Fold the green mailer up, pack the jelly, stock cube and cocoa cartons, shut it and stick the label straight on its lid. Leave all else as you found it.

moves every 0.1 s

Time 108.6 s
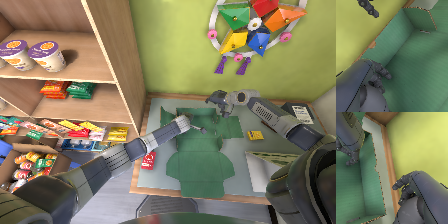C557 R566670370513598515426500567055t515499624i515595625m506544574r490540566l478539560e610597279 L530693351501600500463500407049t515497624i515409625m506456574r490460566l479461559e459619282 E494557

L499499499500500500500i501505501
hold
R499498499e502502501 Lt499500500e499505500
Re503505501 L499500498t498499500i500498500e497510499
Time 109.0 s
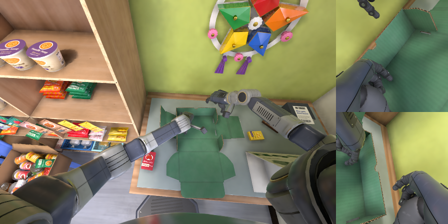C557 R566669369513598515426500567055t515499624i515595625m506544574r490540566l478539560e610596278 L530691351501600500463500407049t517499624i516413626m506456574r490460566l479461559e458619281 E494557

R499498498e504507501 Li500497500e497514500
Re504508501 Lt499499500i500496500e497515500
Re504509501 Le496517501
Re504510501 Li500497499e496518502
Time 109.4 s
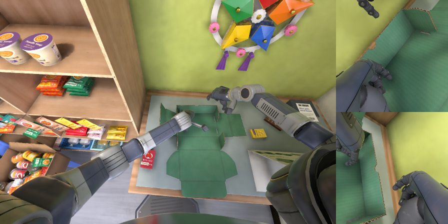C557 R566661370513598515426500567055t515499624i515595625m506544574r490540566l478539560e612592278 L530684351502600500463501407049t515498624i515410626m506456574r490460566l479461559e456619281 E494557

Re505511501 Le497519502
Re505511502 Li500497499e498519502
Re504511502 Li500499500e498519502
Re504510502 Li500501500e498518502
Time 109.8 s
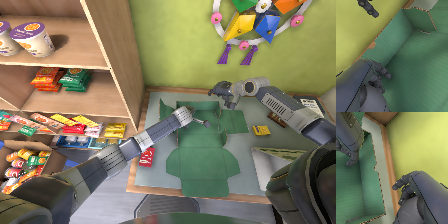C557 R566653370513598515426500567055t515499624i515595625m506544574r490540566l478539560e614588278 L530676351501600499463500407051t515498624i515408625m506456574r490460566l479461559e454619281 E494557

Re503509502 Lt500499500e499516503
R498500499e502509502 Le499514503
Re502508502 Le500511503
R499500499e501506502 L499500499e500509502
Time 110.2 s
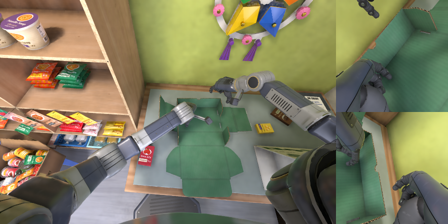C557 R566646370513598515426500567055t515499624i515595625m506544574r490540566l478539560e616585278 L530669351501600500463500407049t515497624i515409625m506456574r490460566l479461559e454619282 E494557

Re501504501 Le500506502
hold
hold
hold
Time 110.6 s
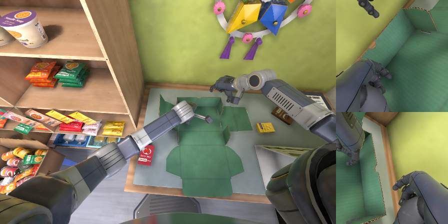C557 R566645370513598515426500567055t515499624i515595625m506544574r490540566l478539560e616585278 L530668351501600499463500407049t515497624i515409625m506456574r490460566l479461559e453619282 E494557

Re495512498
Re489527494
Re483535493
Re480536494
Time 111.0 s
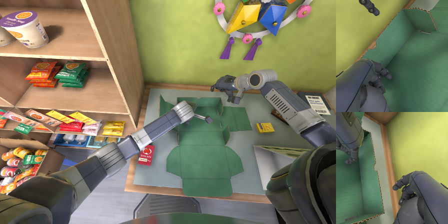C557 R567645370514598515426500567055t515499624i515595625m506544574r490540566l478539560e613594277 L530668351501600500463500407049t515497624i515409625m506456574r490460566l479461559e454619283 E494557

R500500500500500500500 L500500500
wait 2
R499501499
hold
R501500500500500500500
